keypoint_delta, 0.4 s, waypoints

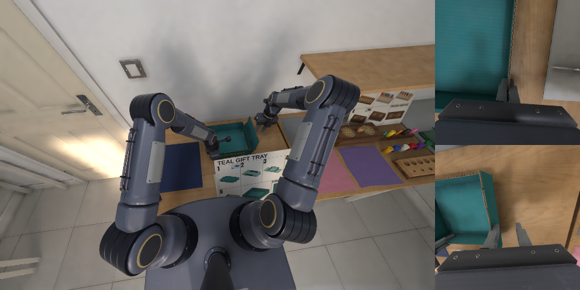R 245 693 535, -16 99 -3, 98 16 15, 36. L 2 776 406, 21 98 4, 16 0 -99, 2. Base. Head -8 58. Camera 808, 0 85 53, 100 0 0

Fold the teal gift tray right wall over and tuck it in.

R489515500440473490480508496 L500501500501501503502501494 B500500500 E500500
